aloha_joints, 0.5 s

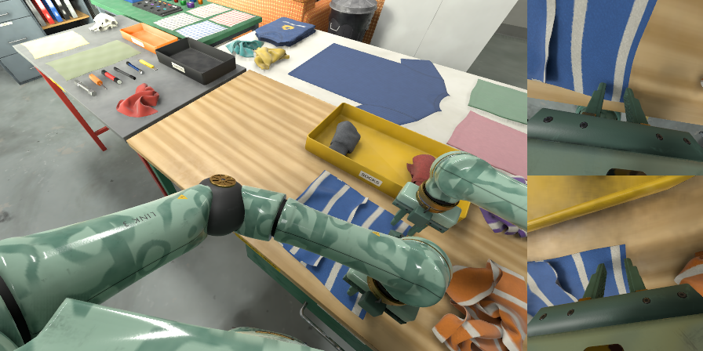R joints 56 54 -70 102 96 -100 108, 437 -294 875, 0 0 -100, -53 -85 0, 32. L joints 63 -19 -98 82 94 -109 107, 251 -175 874, 0 0 -100, -51 -86 0, 32. Torso joints 376. Base. Head 10 52. Camera 127 13 1405, 61 11 -79, 17 -99 0
[1.098, -0.334, -1.702, 1.430, 1.642, -1.895, 1.871, 0.29, 0.979, 0.939, -1.218, 1.775, 1.681, -1.737, 1.881, 0.29, 0.376, 0.000, 0.000, 0.000, 0.173, 0.907]

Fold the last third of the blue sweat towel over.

[1.089, -0.323, -1.709, 1.435, 1.628, -1.885, 1.864, 0.29, 0.972, 0.919, -1.230, 1.783, 1.662, -1.732, 1.974, 0.29, 0.376, 0.000, 0.000, 0.000, 0.173, 0.907]
